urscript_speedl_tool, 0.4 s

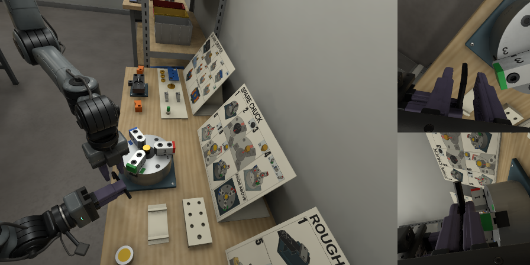R -136 524 282, 77 1 64, 0 100 -1, 8. L -168 521 328, 3 100 -4, 76 0 65, 30. Base. Camera 663, 11 70 70, 99 -15 0

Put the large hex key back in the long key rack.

speedl(in_tool([0.000, 0.000, 0.000, 0.00, 0.00, 0.00]), a=5) # right
rq_move(255) # right
speedl(in_tool([0.008, 0.006, -0.052, 0.00, 0.00, 0.00]), a=5) # left
rq_move(173) # left
set_base([0.000, 0.000, 0.000])
